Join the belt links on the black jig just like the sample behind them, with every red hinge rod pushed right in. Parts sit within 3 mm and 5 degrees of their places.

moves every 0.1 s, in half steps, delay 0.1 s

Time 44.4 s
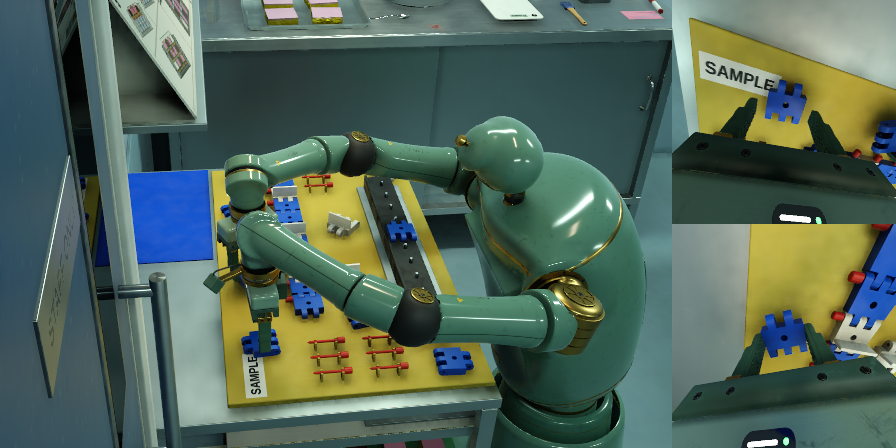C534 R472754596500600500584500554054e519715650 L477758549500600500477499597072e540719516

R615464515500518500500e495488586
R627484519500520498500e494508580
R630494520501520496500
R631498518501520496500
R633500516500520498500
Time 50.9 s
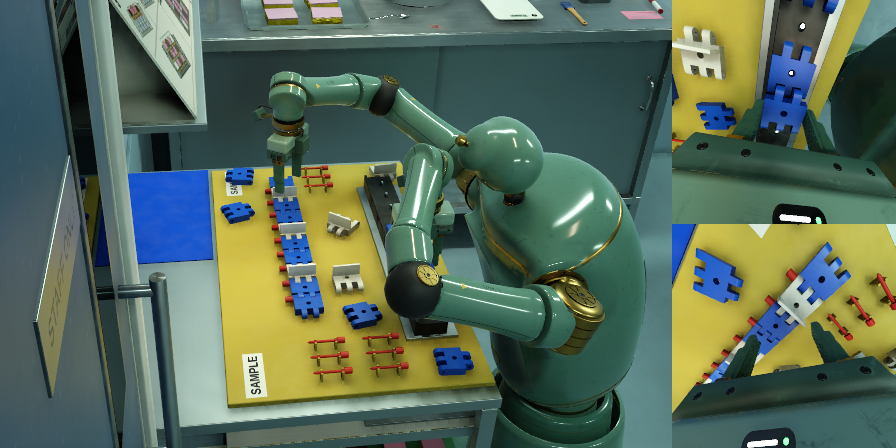C534 R479752673501600499535501593072e536716712 L551750594500600500599500515055e540712524

R406506589501458504500
R410514585501460504500
R422524575502466502500
R439532555504474503500
R462524535504484503500
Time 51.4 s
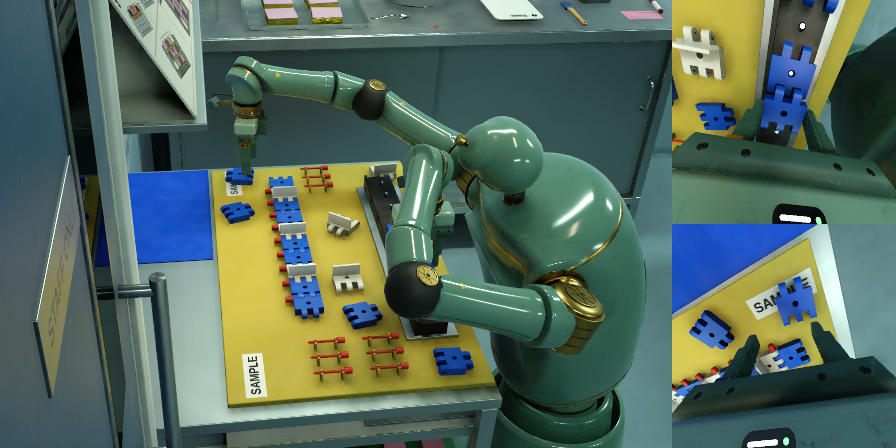C534 R456757695501600499500501600072e526716698 L550750594500600500599500515055e540712524

R481508515
R493498505502498502500
hold
hold
hold
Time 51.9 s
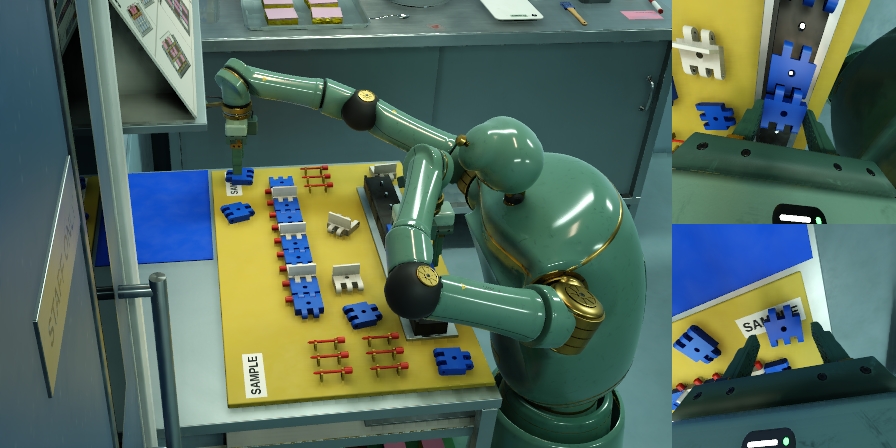C534 R453758698500600500497500600072e524718695 L551750594500600500599500515055e540712524

hold
R502502498 L502500498
R502504498500502500500 L501500496
R502508500 L500504498
R502508500 L502508498
R502508500 L502510500
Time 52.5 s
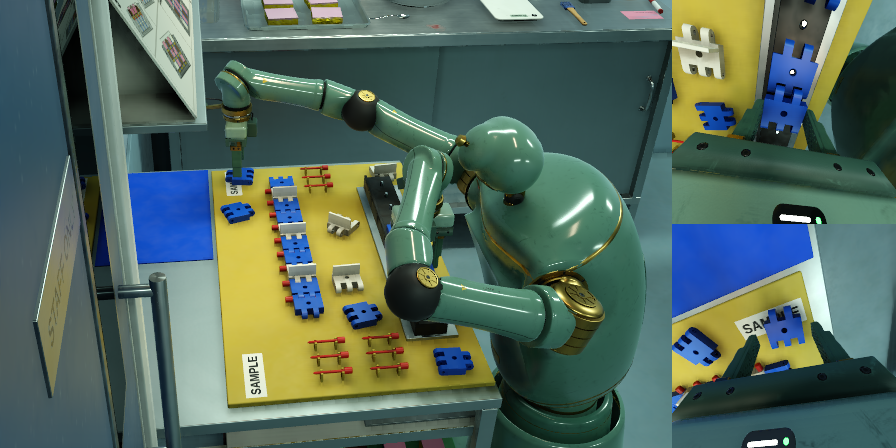C534 R454759698500600500498500600072e525718696 L551751593500600500599500515055e540712524

R502508500 L502510500
R502508498 L502510500
R502508500 L502510500
R502508500 L502510500
R502508500 L502510500
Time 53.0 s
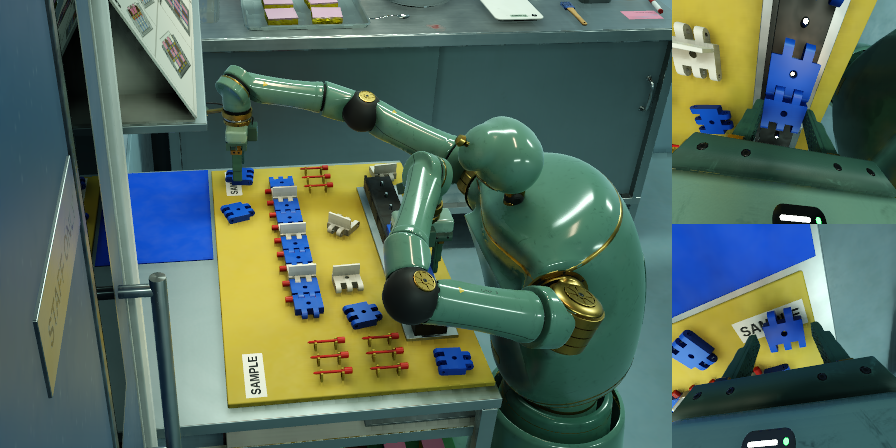C534 R454762697500600500498500600072e525720697 L550755593500600500599500515055e539714523

R502508500
R502498500 L502498500
hold
hold
hold
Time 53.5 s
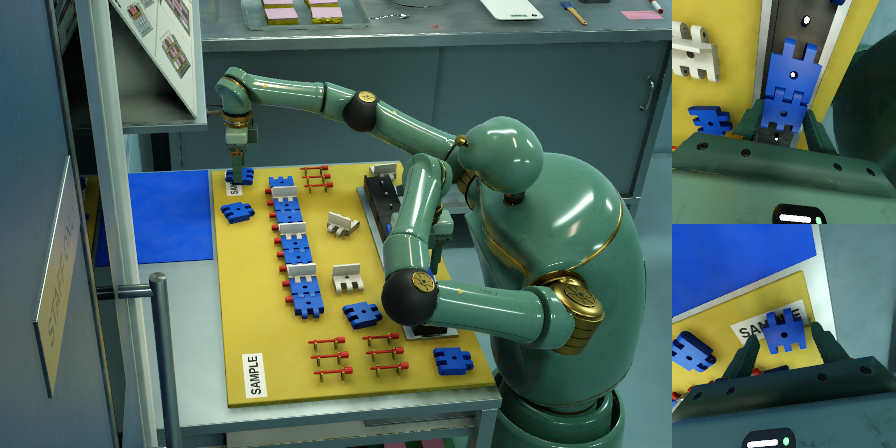C534 R454763697500600500498500600072e525720698 L550755593500600500599500515055e539715523

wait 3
R500502500
R500506500
R502508500500502500500
R502506500500502500470 L502500500500500500514
R502504500 L502500500500500500512
hold
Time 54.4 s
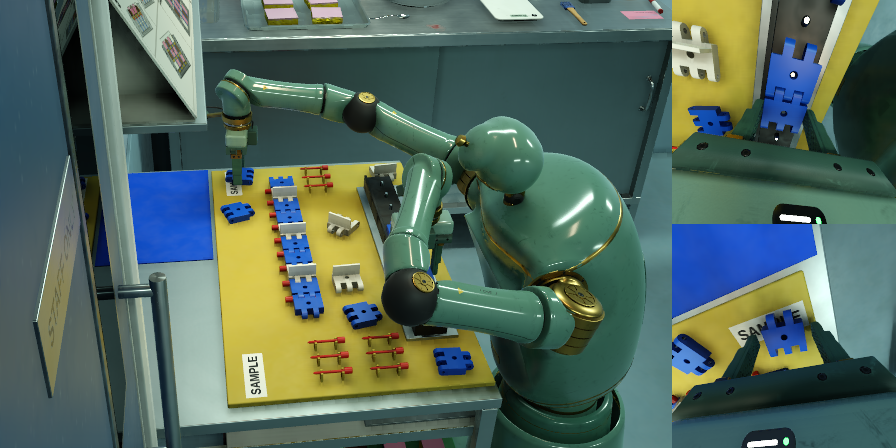C534 R454764697500600500499500600055e525721698 L551755593500600500599500515067e539715523

hold
R502496500 L500498500
R502484500 L500490500
R504466499500502502500 L502484500
R522442491500510502500 L502480498
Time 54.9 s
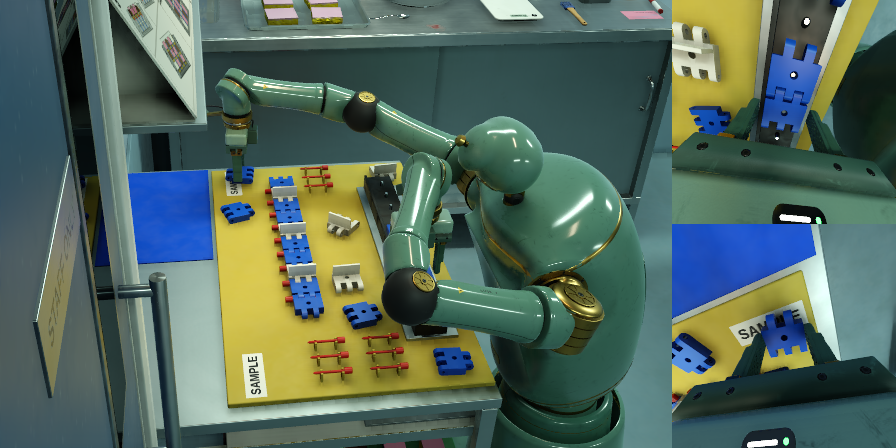C534 R454760697500600500500500600054e525719698 L550753593500600500599500515067e539714523

R545428487500520500500 L498482500
R574442477500534498500 L481488503
R596468468500544498500 L461496506500498502506
R613486463498552498500 L429500512
R622494458498558498500 L403500516500496500500
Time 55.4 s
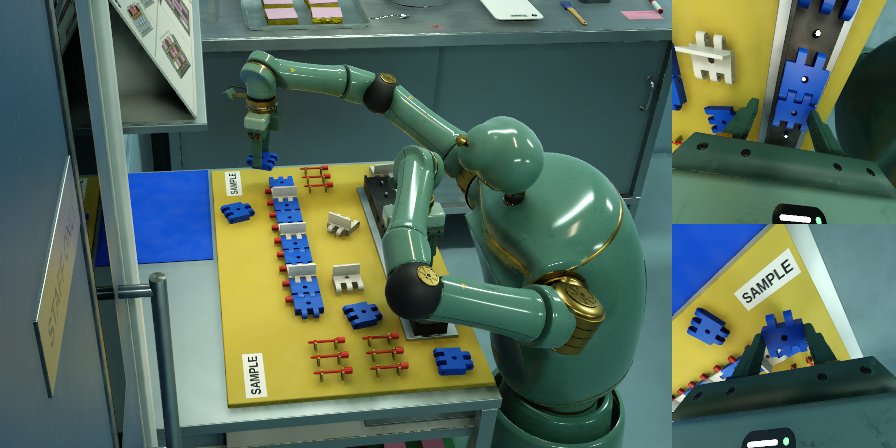C534 R473750691499600501531500595054e539715715 L542751595500600500599500516073e540711524

R626496458498560498500 L390502518500496500500
R626498458498560498500 L390504518500496502500
R626498458498558498500 L413512513
R626500458499558496500 L442518509500498502500
R624500456499560496500 L471516506
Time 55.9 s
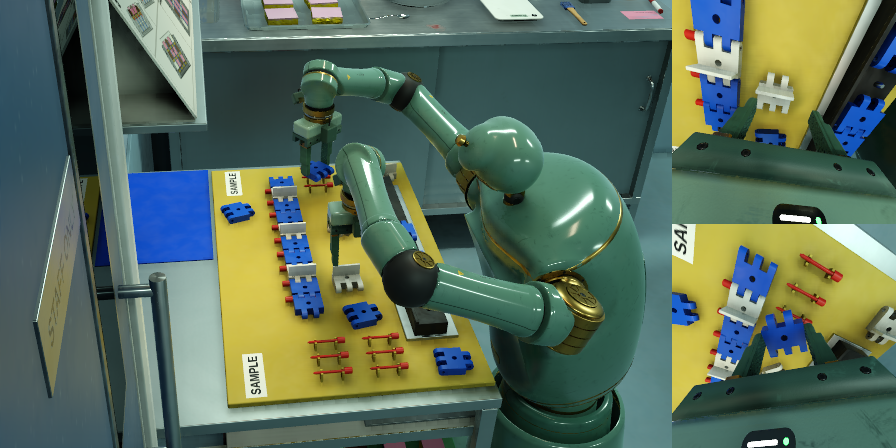C534 R505750680498600501575501566054e553721728 L518753598501600500598499519073e539711530

R624500456499560496500
R622500458498558498500
R617500461498556498500
R596500470499544496500
R568500478499532496500
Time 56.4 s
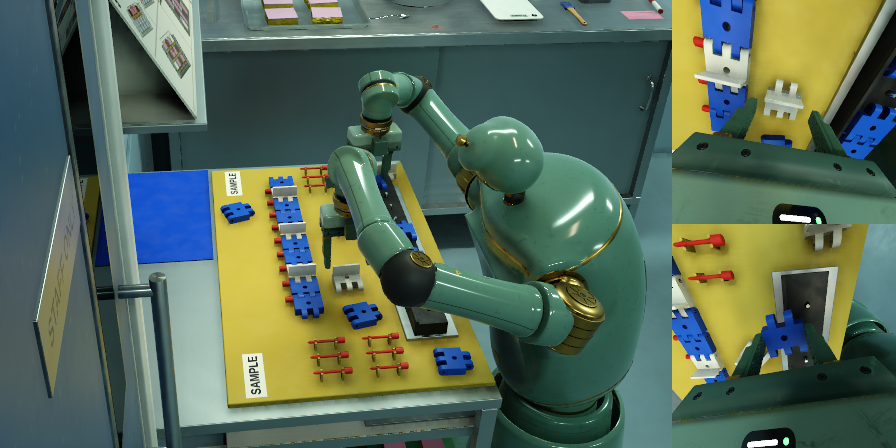C534 R536750669499600501598501520054e558725731 L517754599500600500598500519073e539711531

R538500488498518498500
R515498494
hold
hold
R502500498
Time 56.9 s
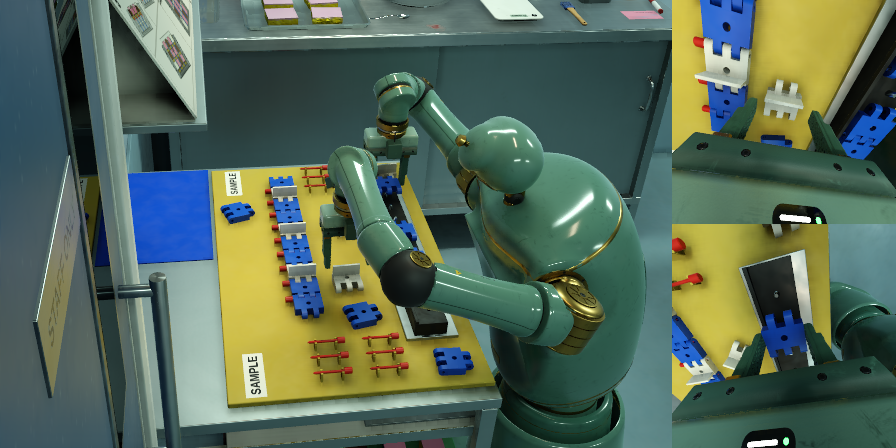C534 R539750668500600500599500515054e558725731 L516754599500600500598500519073e539711531

hold
hold
hold
R502500500500502500500 L500502498
R502504500502504500500 L500506498500498500500
R502508500 L502508498
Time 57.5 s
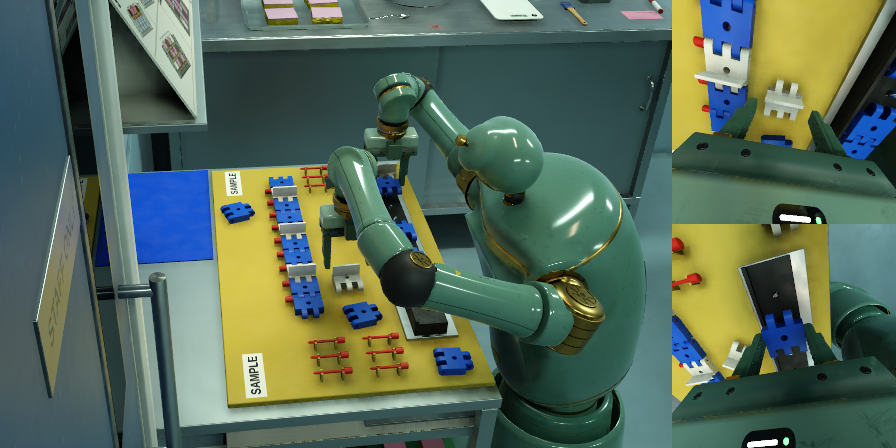C534 R539751668500600501599500514054e558725731 L516755598500600500598500520073e539712531

R502510500 L502510500
R502510500 L502510500
R502510500 L502510500
R500510498 L500508498
R500510498 L500508500
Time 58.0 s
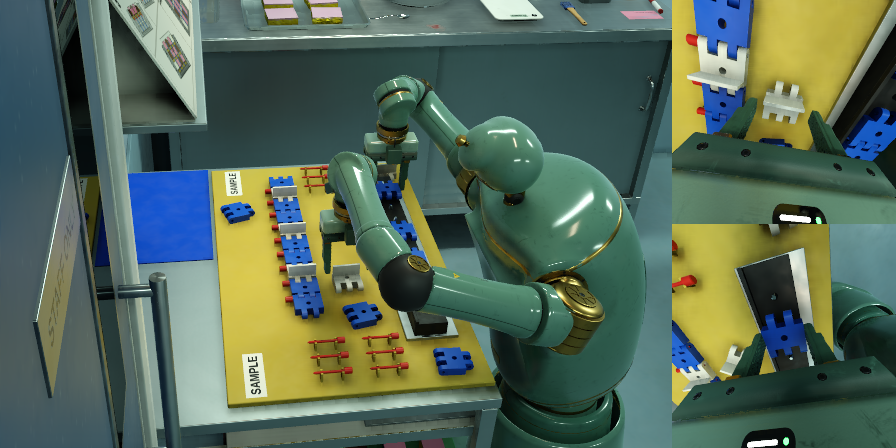C534 R539754668500600501599500513054e558726732 L516758598500600500598500520073e538713530

R502510500 L500508500
R502508500 L502510500
L502510500
L502510500
R502500500 L502508498
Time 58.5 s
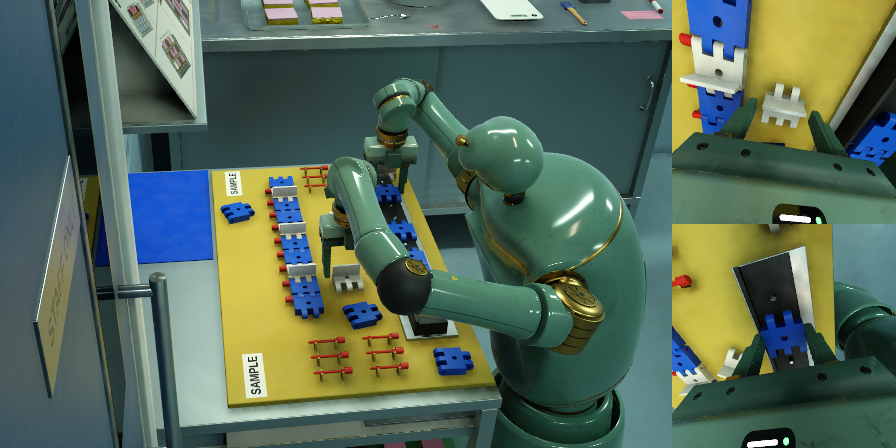C534 R539755668499600501599500514054e559727732 L516761598500600500598500520073e537715530

L502508498
L502508500
L500510500e496514497
L502508500
L502506500
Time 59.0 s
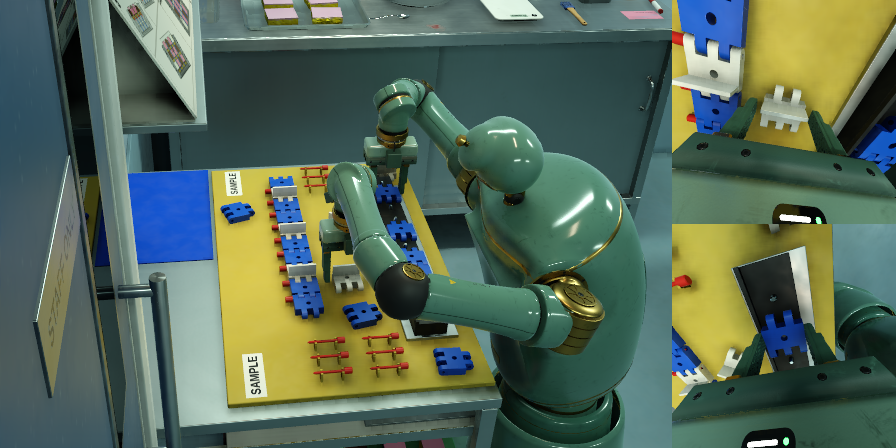C534 R539755668499600501599500514054e559727732 L516763598500600500598500520073e537718530

L502504500
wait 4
L500498500
hold
L500496500
R500500498500500500514 L500496498500500502470
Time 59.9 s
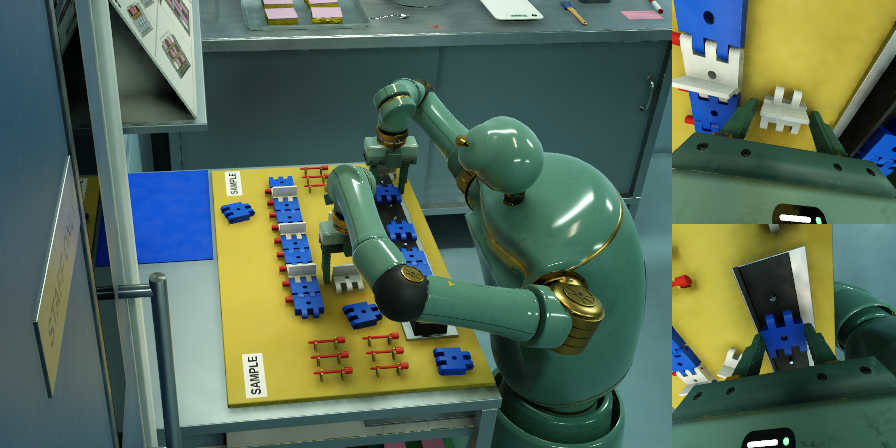C534 R539755668499600501599500514054e559727732 L516763598500600500598500520073e537718530

R500500498500500500512
hold
R502498500
L502496500
R502492500 L504484501
R502484500 L509466497
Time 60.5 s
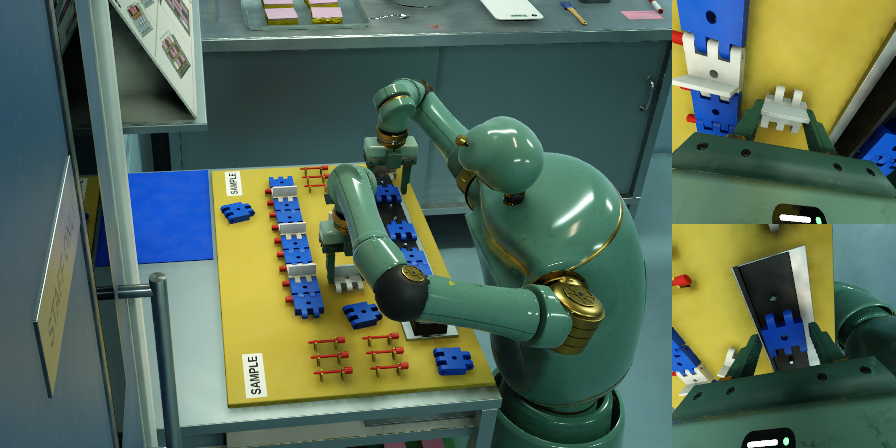C534 R539755668500600501599500514066e558727732 L516763598500600500598501520055e537717530

R502480500 L528442486
R498482500500498500500 L551428473500502500500
R486488498500490500500 L581440462500504500500
R468494495500478500506 L603464451500504498500
R436498492500458500500 L611484446500504498500
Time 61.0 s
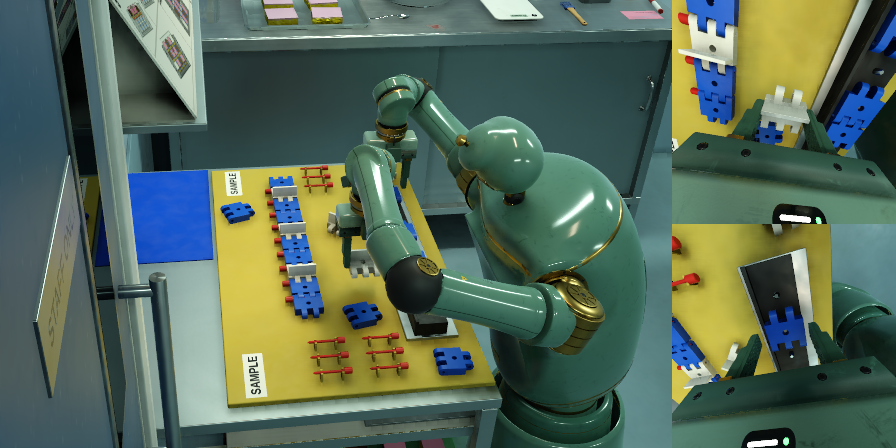C534 R536752668500600500598500521073e556725731 L532749591499600500598501518055e542709520

R409498488500440502500e467480477 L607494448500504498500e514512448
R389500487500426502500 L588498457
R379498486500418502500 L563500469
R373500485500416502500 L537502483
R373500485500416502500 L515502494
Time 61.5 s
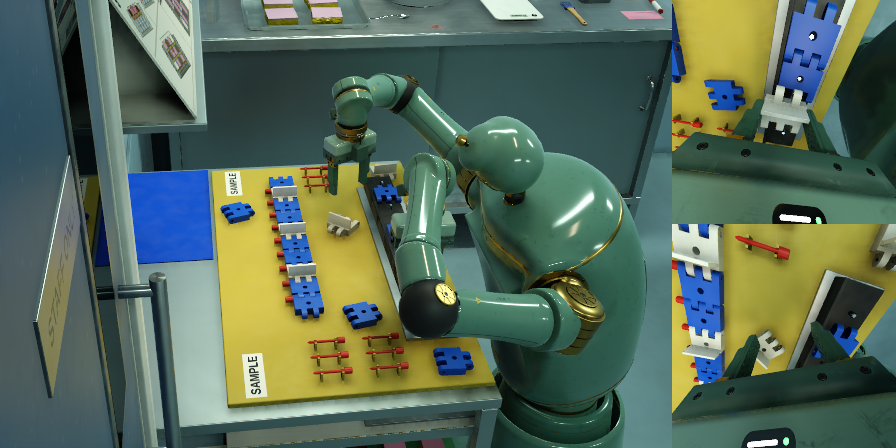C534 R507752664501600500564500577072e545720722 L552748581499600500599501516055e545711511

R373500485499416504500 L504502499
R371498484499416504500 L502504500
R371500484499416504500
R373504485499416504500
R383518486499422504500 L502500500
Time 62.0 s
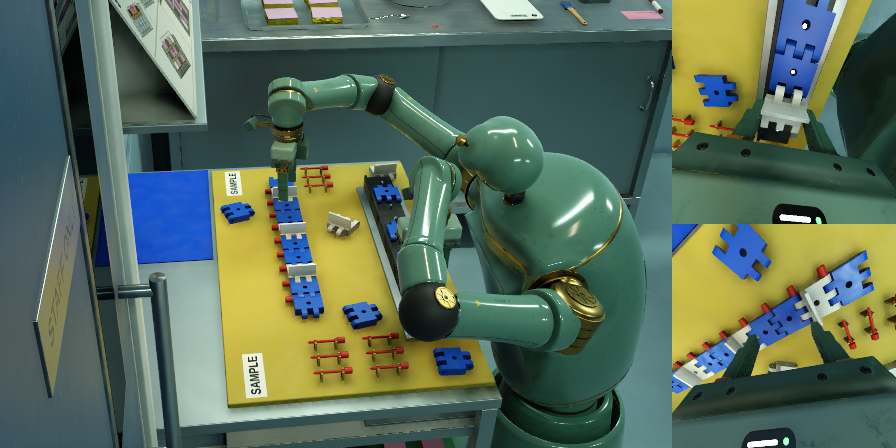C534 R474752660501600500494501600072e530713702 L552749581500600500599500516055e545712511

R397530488499432504500
R425528491499452504500
R454518495499470504500
R480506499501486504500
R494500499
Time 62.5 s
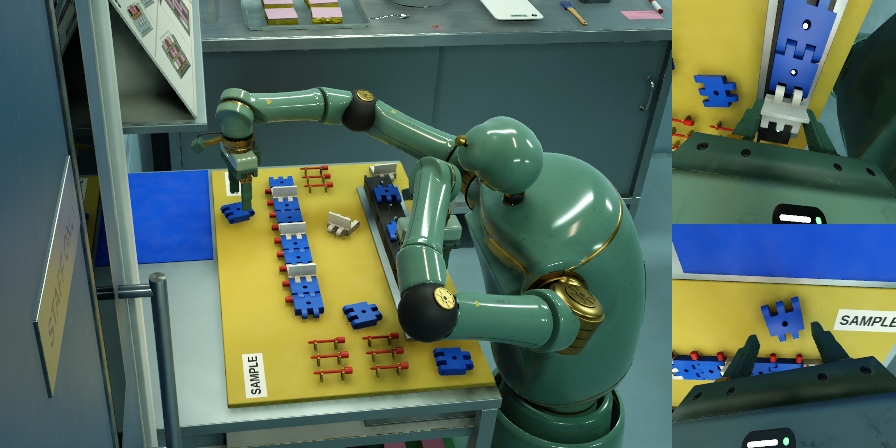C534 R457758659501600500456500590072e522715687 L552749581500600500599500516055e545712511

hold
hold
R500498500500500500500
hold
R502500500 L502500500
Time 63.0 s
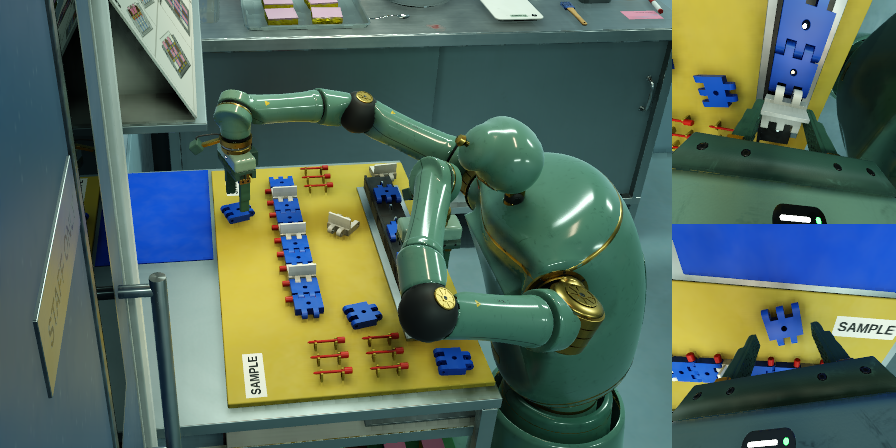C534 R456758659500600500456500590072e522715687 L552749581500600500599500516055e545712511

R502504502 L504502501
R502506502500502500500 L504506501502502500500
R500508500 L502510500
R500510500 L500510500500500500500
R502510500 L502510500
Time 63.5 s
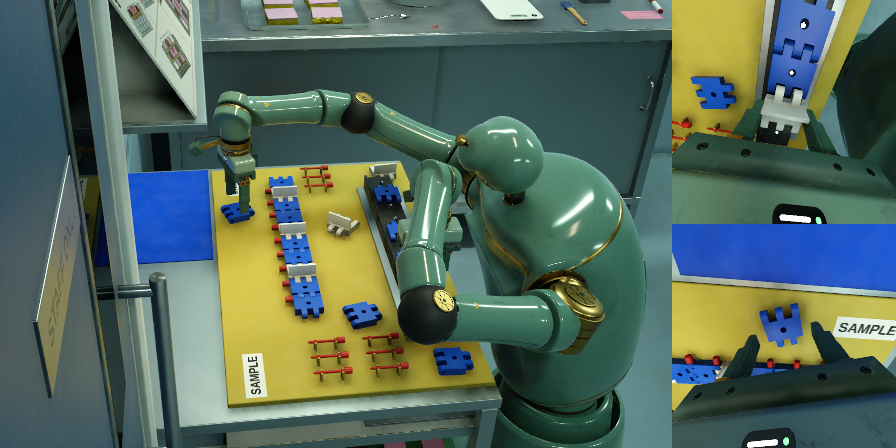C534 R456760659500600500457500590072e522716687 L552751581500600501599500515055e544713511

R502510502 L502510500
R502510500 L502510500
R502510498 L502510500
R502510500 L502510500
R500508502 L502508500
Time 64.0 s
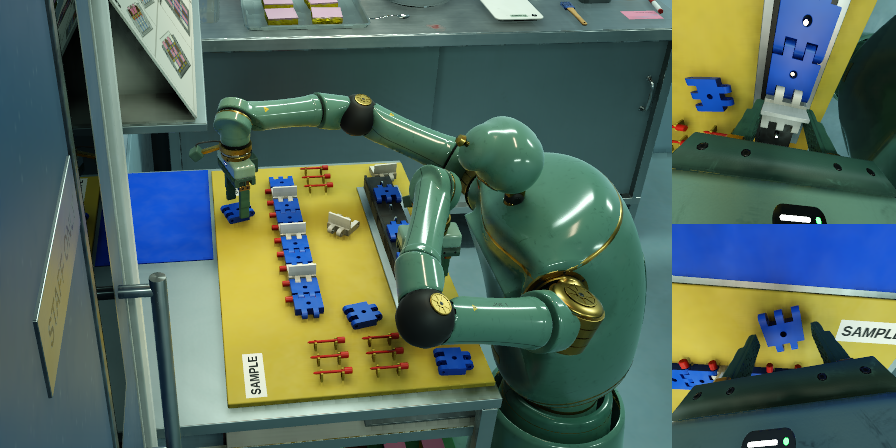C534 R456763659500600500457500590072e522718688 L552754581500600501599500515055e544715511

R500508500
R502506500
hold
hold
hold
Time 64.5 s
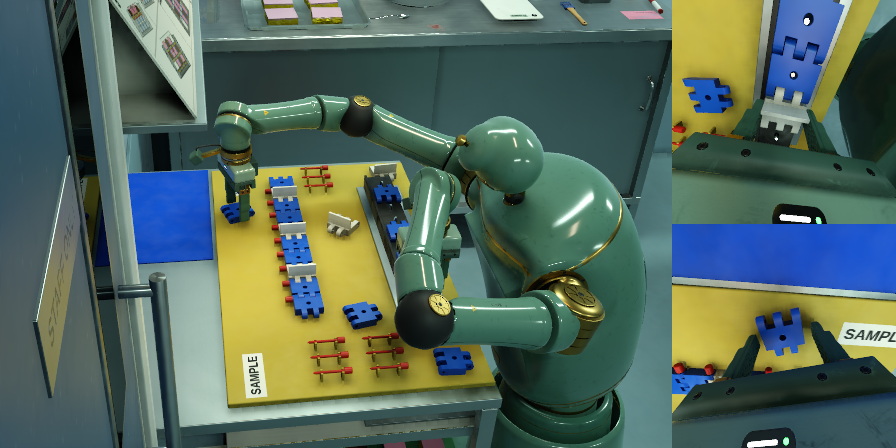C534 R456765659500600500457500590072e522718689 L552754581500600501599500515055e544715511

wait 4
L502498500
hold
hold
hold
R502498500500500500470 L502500500500500500515
L502500500500500500512
hold
hold
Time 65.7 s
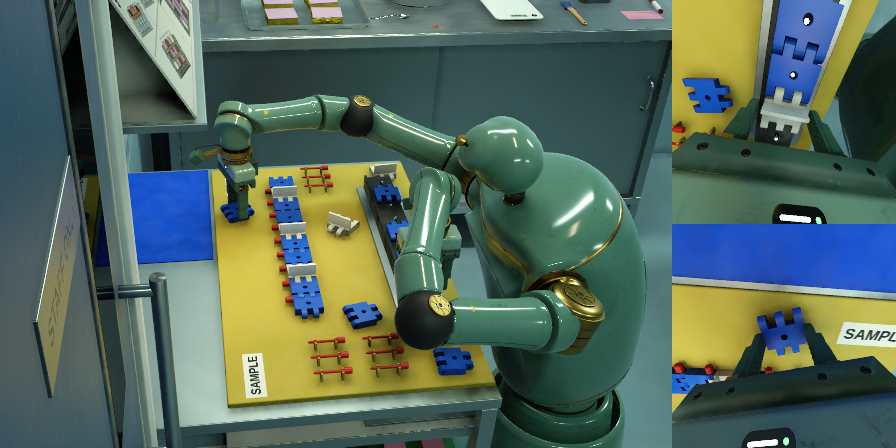C534 R456764659500600500457500590055e522718689 L552755581500600501599500515067e544715511

R502492500 L500492500
R502478500 L500480500
R510458500500496500500 L502466500
R529436494500488500500 L502454500
R556428490500478500500 L500456500500496500500
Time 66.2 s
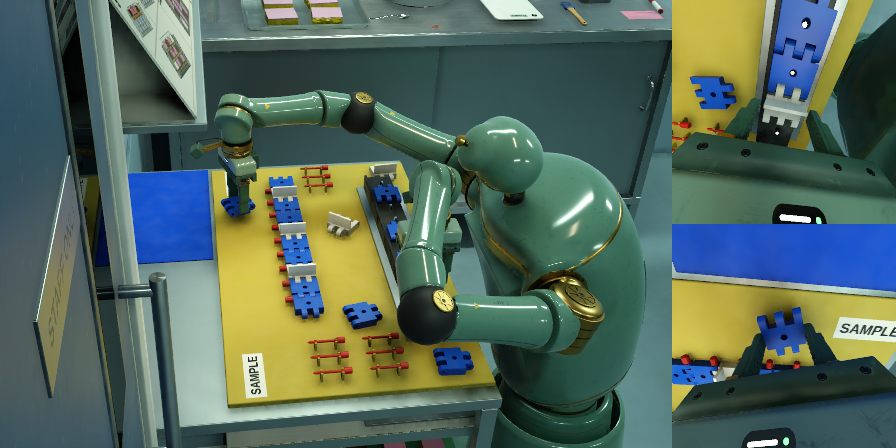C534 R460755658500600500452500588054e523714689 L552747581500600501599500516067e545711511

R587444485500464500500 L494472497500486500500
R610470480500454500500 L483490493500468500505
R623488478500448500500 L469500489500444500500
R631496477498446498500 L459500488500426500500
R633498478498446498500 L454500485498414500500
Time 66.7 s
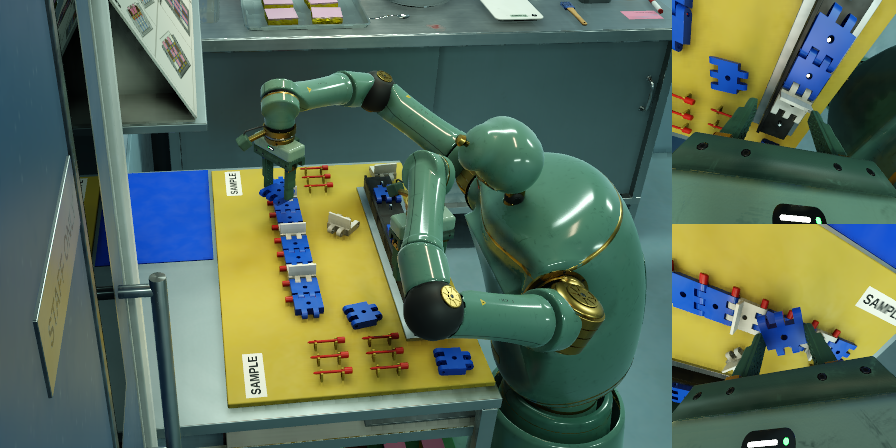C534 R489749653499600500420499559054e534709706 L545745579500600501582500557072e547710509

R633498478500446498500 L448500484498406500500
R629498477500446498500 L448500482500404500500
R629498477501446496500 L448504482500406500500
R631500477501446496500 L448516484498406500500e490526498
R627500479500448498500 L452532485498408502500
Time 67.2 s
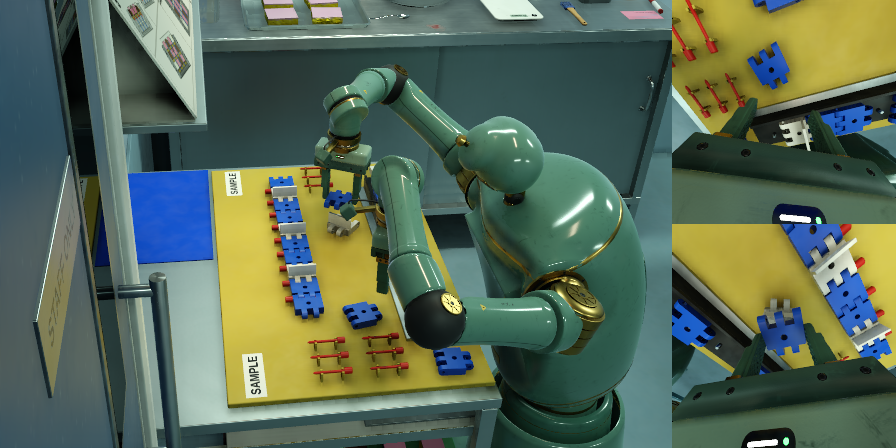C534 R523749647499600500401499515054e542710715 L531747574500600500509500600072e546714507

R620500480500450498500 L456550485500416502500
R604500481500456498500 L466552487500434502500
R577500487498468498500 L479538493500458500500
R548500493499480496500 L488520498500476500500
R523500497
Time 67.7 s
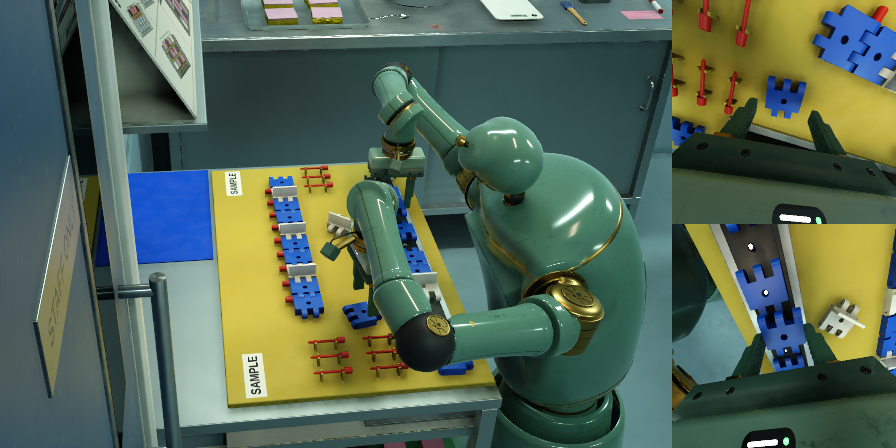C534 R543749644500600500401500485054e543709715 L524757572500600500465500594072e544723506

R509502497
R502504498
hold
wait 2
R500500500 L500500500
R500504498 L500504498
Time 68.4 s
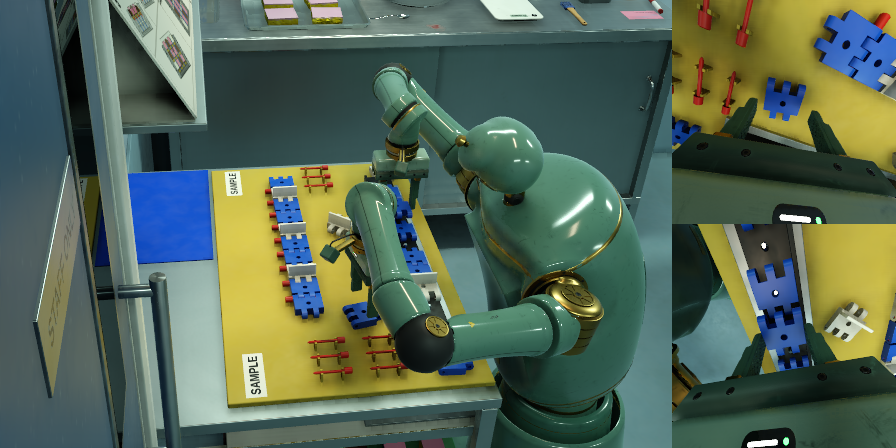C534 R543750643501600500401501485054e542709714 L524757572500600500465500594072e544723506

R501506496 L500508498
R502508498 L500510498
R502510500 L502510498
R502512500 L502510500
R500510500 L502510500
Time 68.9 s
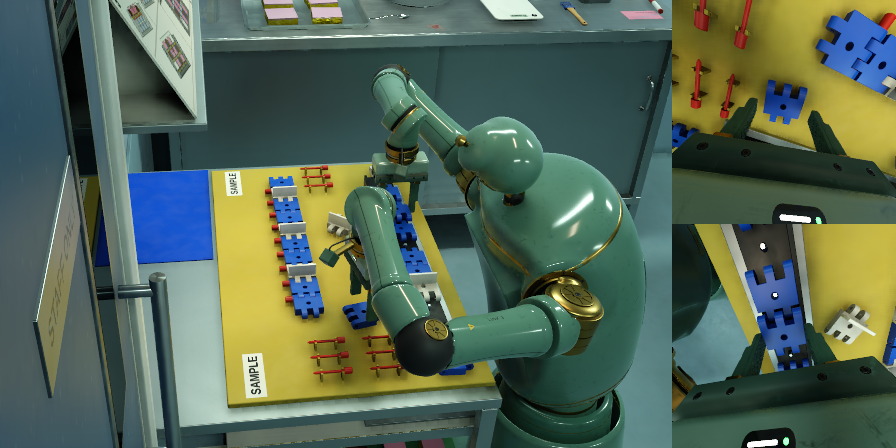C534 R543752643501600500401501485054e541710714 L524759572500600500466500594072e544725505

R500510500 L502510500
R502510500 L502510500
R502512500 L500510500
R502508500 L500510500
L502508500
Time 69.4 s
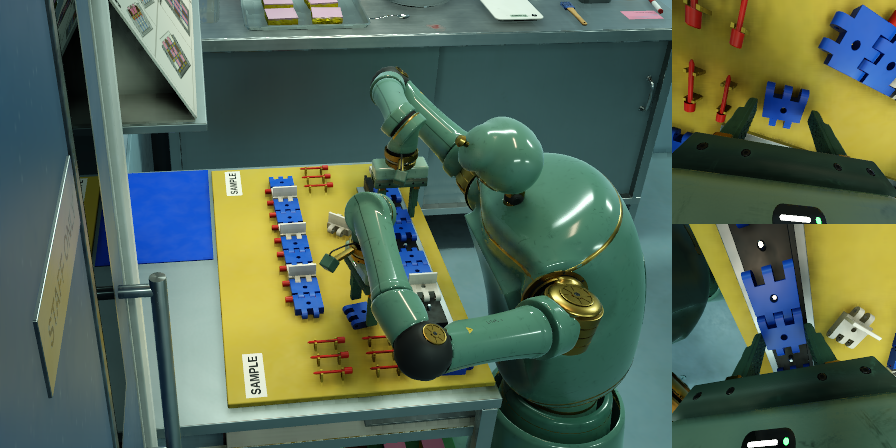C534 R543755643501600500401501485054e541712714 L524762572500600500465500594072e544727505

L502506500
hold
hold
hold
hold
R500500500500500500514 L502500500500500500470
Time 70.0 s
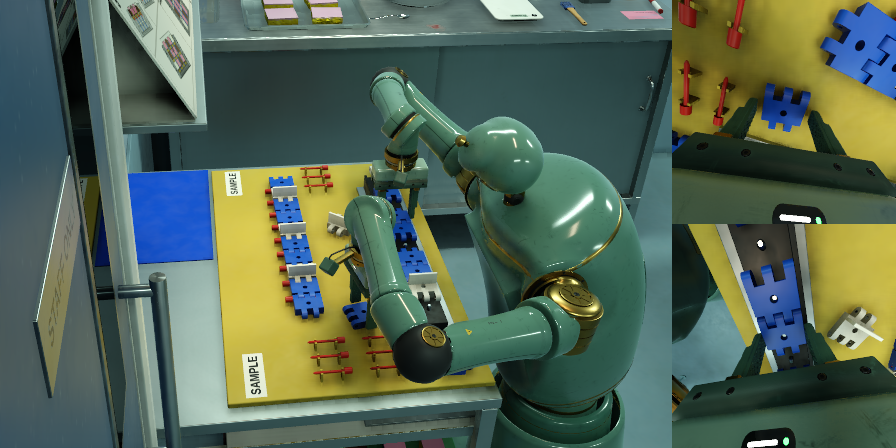C534 R543755643501600500401501485055e541712714 L524763572500600500465500594071e544727505

R500500502500500500512
hold
hold
L500498500
R502492498 L500486500
R502486498 L502470500500498500500
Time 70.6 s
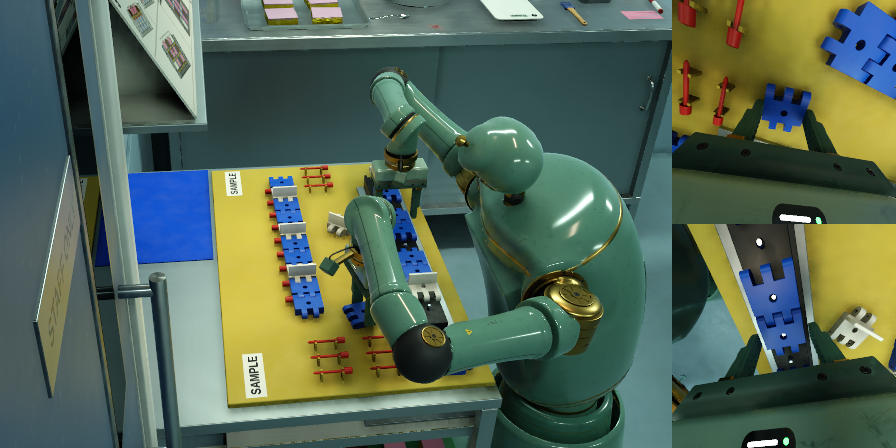C534 R543756643501600500401501485066e541712715 L524763572500600500465500594055e544727505

R502482500 L512446500500486500500
R500482502 L523428497500470500500
R490486502500508500500e506490499 L541436496500448500500
R475494504500520500506e506496503 L558460493500426500500
R444498508500542500500e503504507 L568482492500412500500
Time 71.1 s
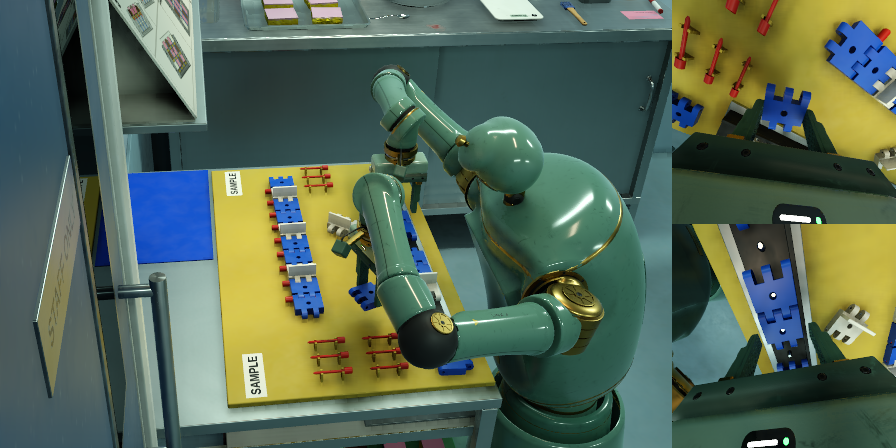C534 R540752643501600500400501492071e542710715 L532749571499600500434499575055e545720504

R413500513500562500500 L572494493500406498500e499516496
R398500517502572502500 L574498493501406496500e501510494
R400500517502572502500 L574500491501408496500e503506492
R423506513502556502500 L564500492500420498500e505498495
R450516507500536502500 L551500496500436498500
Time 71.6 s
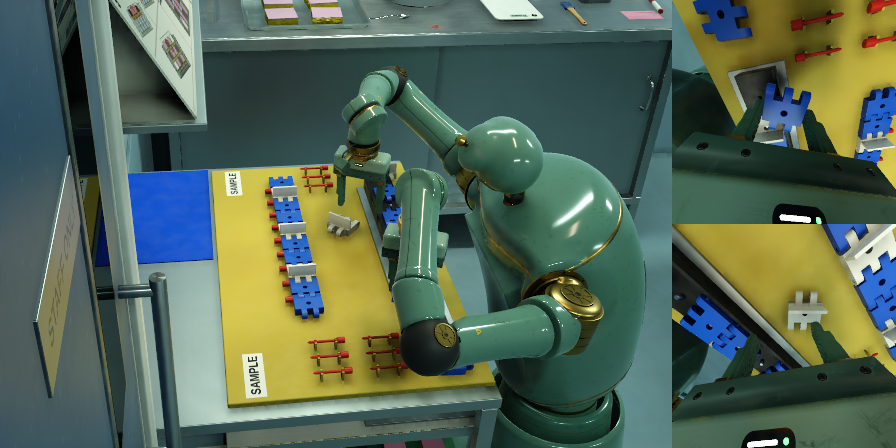C534 R517752647501600500412501547072e540712714 L550748569499600500400499504055e546722503

R475516502500518502500 L533500499500458498500
R492510501 L518502499500480498500
L506502499500494498500
R502500500 L504502499
L502502500
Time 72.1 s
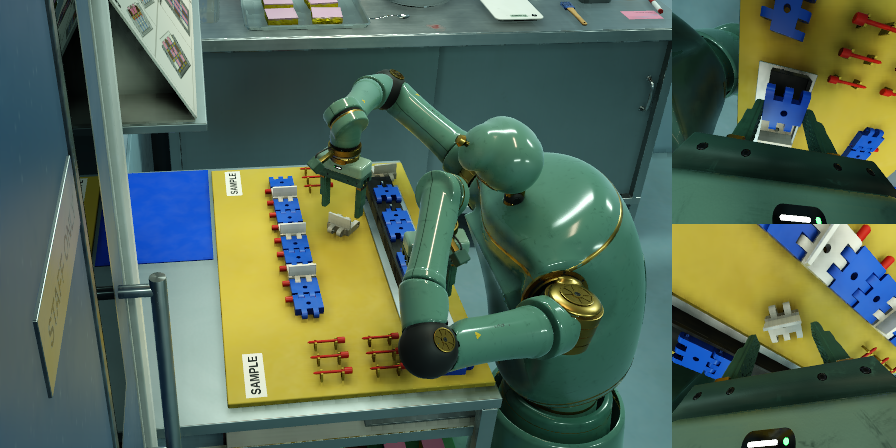C534 R514755647500600500416500554072e539713714 L554749569500600500401500485055e545724503

hold
hold
L500500500
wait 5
L502500502
hold
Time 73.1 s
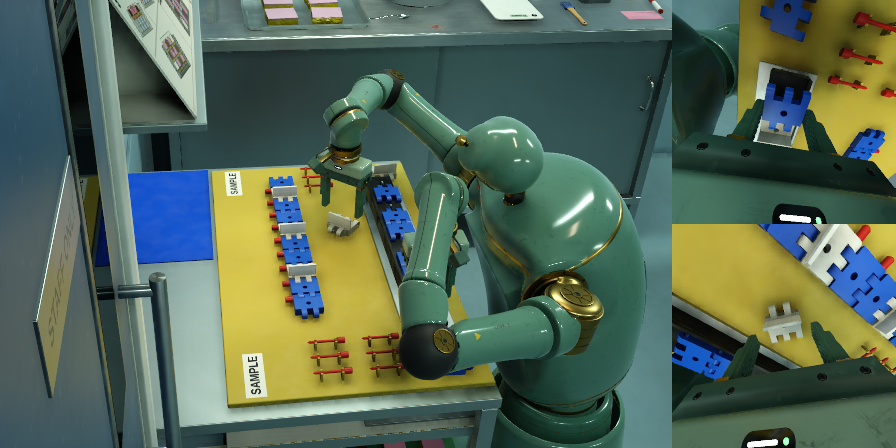C534 R514755647500600500416500554072e539713714 L554749569500600500401500485055e545724503

hold
hold
L502500498
R500502500 L505504497500500502500
R500506498 L505506497
R502510498 L504508499
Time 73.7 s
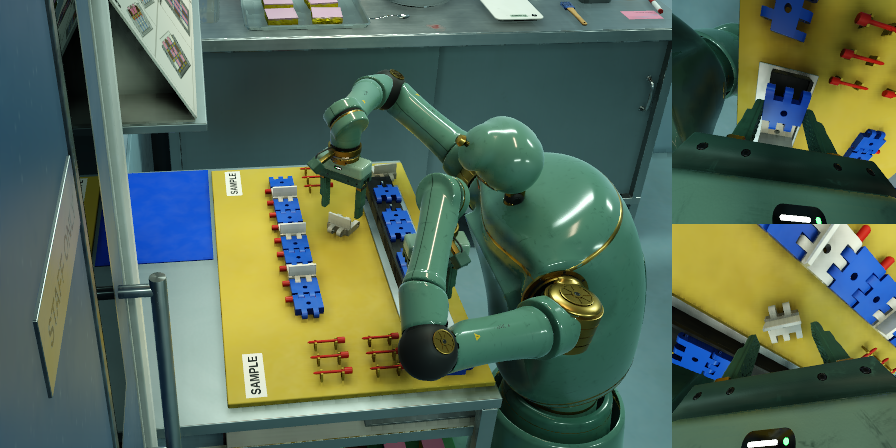C534 R514756647500600500416500554072e539714714 L555750568499600500401499485055e545725503

R502510500 L502510500
R502510500 L502510500
R500510500 L502510500
R500510500 L502510500
R502508500 L502510500
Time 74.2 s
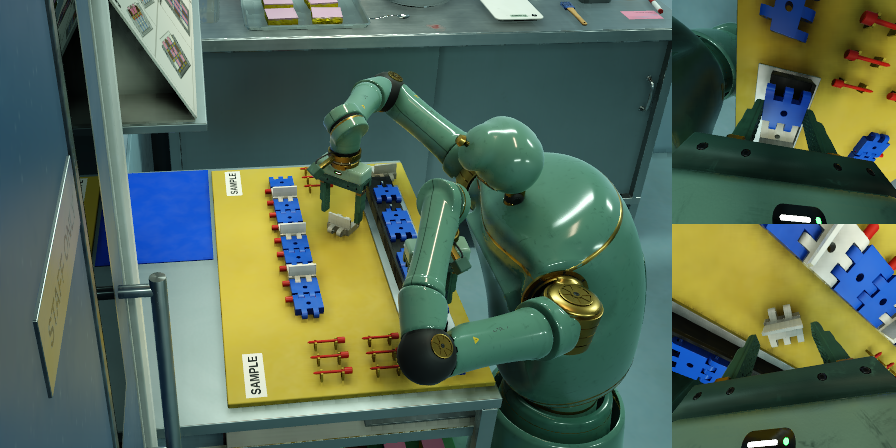C534 R514759647500600500415500553072e539715714 L555753568499600500401499485055e545727503

R502508500 L502512500
R502508500 L502508500
R502510500 L502504500
R502510500
R500510500
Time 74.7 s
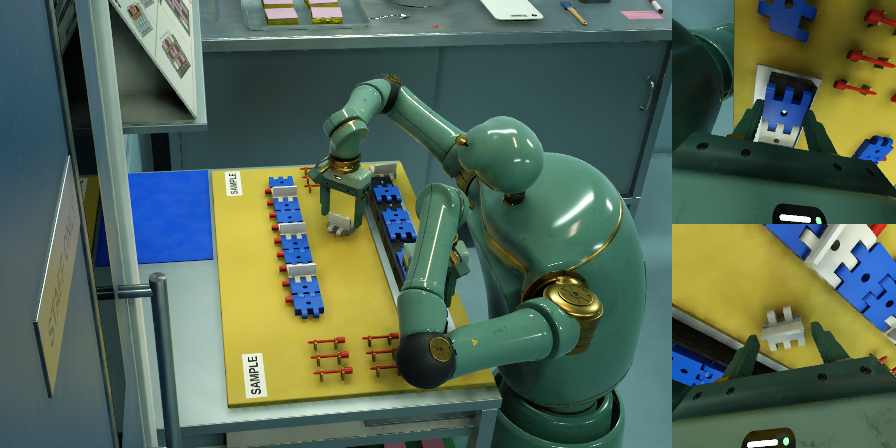C534 R514762647500600500415500553072e539716715 L555755568500600499401500485055e545728502

R500510500
R502510500
R502508500
R502506500
R502506500
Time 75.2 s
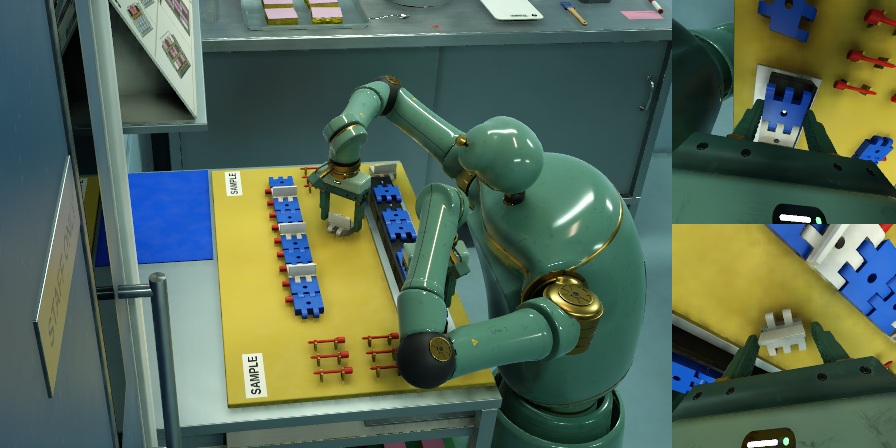C534 R514764647500600500416500553072e538718715 L555755568500600499401500485055e545728502

hold
hold
hold
R500498500500500500470 L502500500500500500515
L502500500500500500512
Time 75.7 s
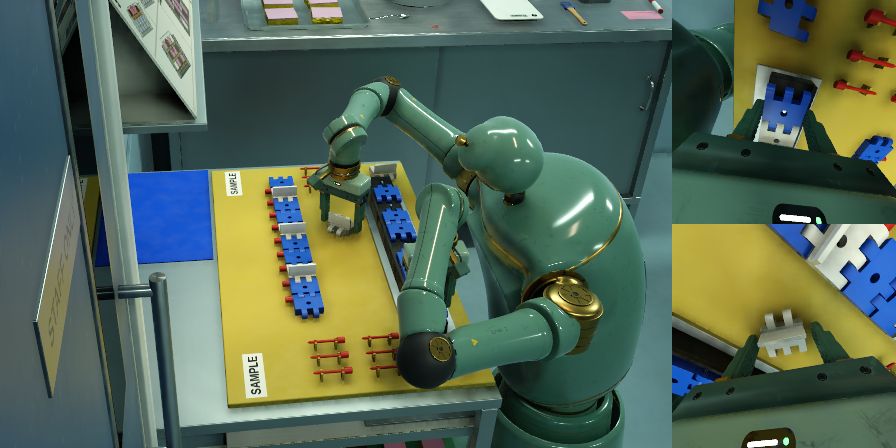C534 R514765647500600500416500553058e538718715 L555755568500600499401500485063e545728503

L502500500
hold
R502492500 L502494500
R504478499500502500500 L502478500
R507458495500512500500 L501462496500502502500
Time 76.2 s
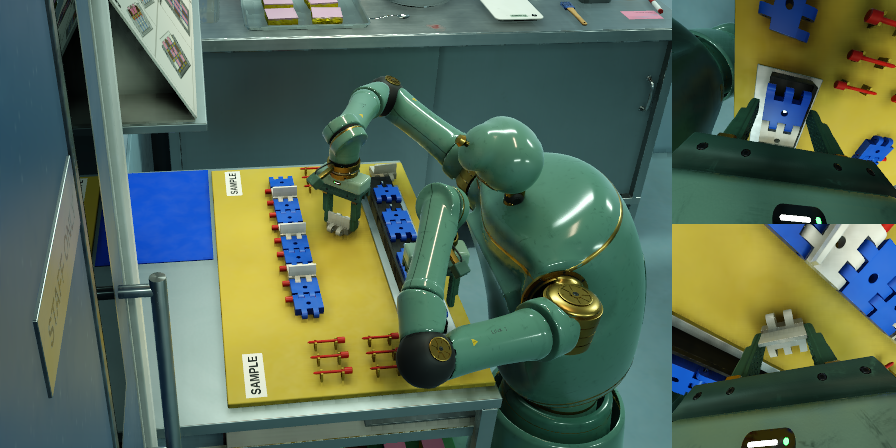C534 R514763647500600500416500554055e538717715 L555753568500600499401500485067e545727503

R514436488500528500500 L496450487500506502500
R525430480500548500500 L490450470500512500500
R537448469502570500500 L482468443500522500500
R542472464500586500500 L473488413500534500500
R544488460500592500500 L466498392500542500500
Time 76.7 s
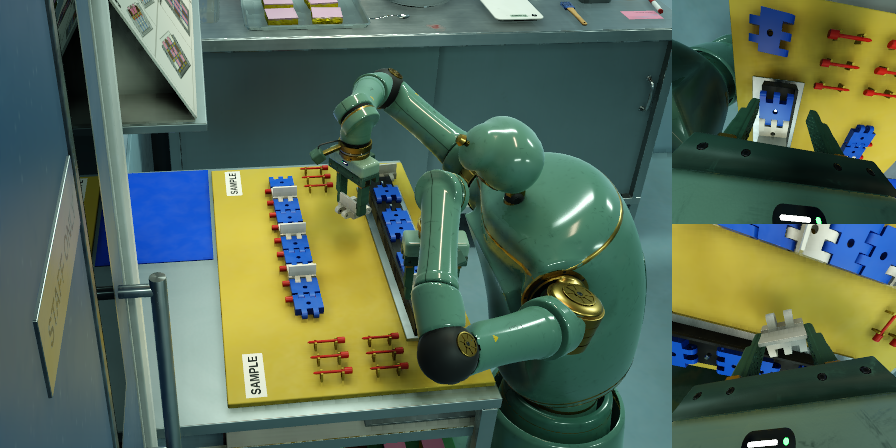C534 R522749640499600500460500592055e537711710 L550744554500600501400500505067e556719491

R546496461500596498500 L463500381498548500500
R546500461500596498500e478496470 L462500379498550502500
R544500460498596498500 L460498377498550502500
R546498461498596500500 L460498377498548500500
R544498460500596500500 L461500381498546500500
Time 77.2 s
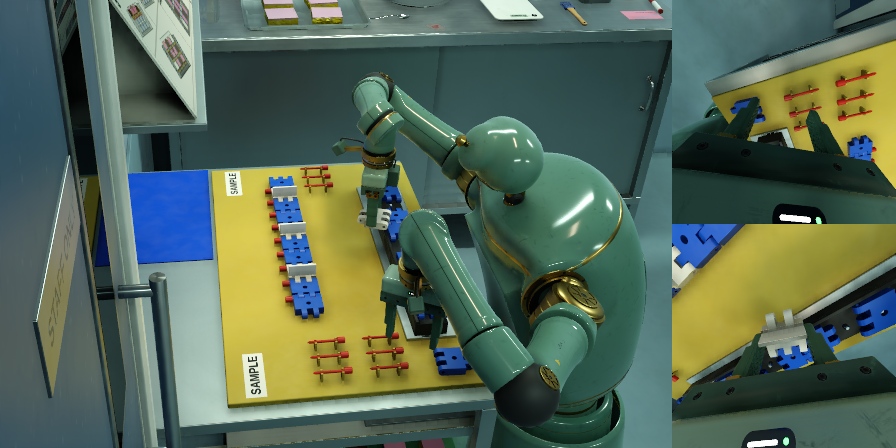C534 R534749630499600500544500590055e531710701 L540744523501600502412500547067e582719473

R544500460500596498500 L466500392498542502500
R546500461498596498500 L473500411498536502500
R546500463498594498500 L482500445496522501500
R539500468498584498500 L490498472496512501500
R530500474500566498500 L496498489
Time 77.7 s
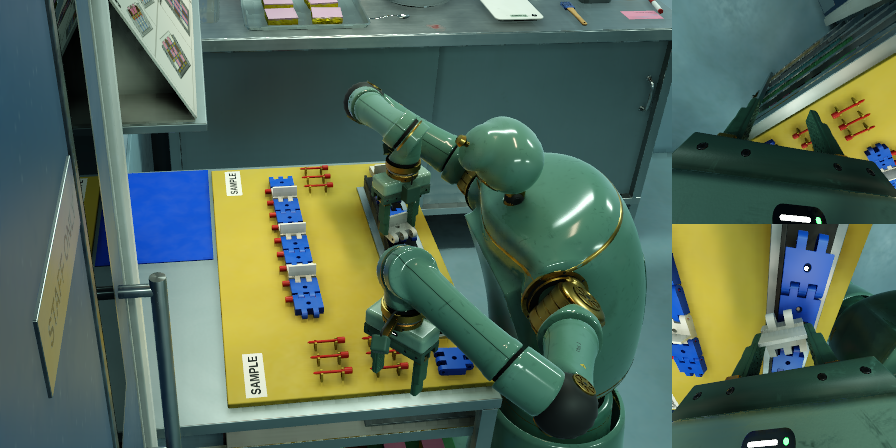C534 R544749621500600500593500536055e524711688 L535744506500600501425499566067e590719470

R521498483500546500500
R511500492500524500500
hold
R502502500
R502502500
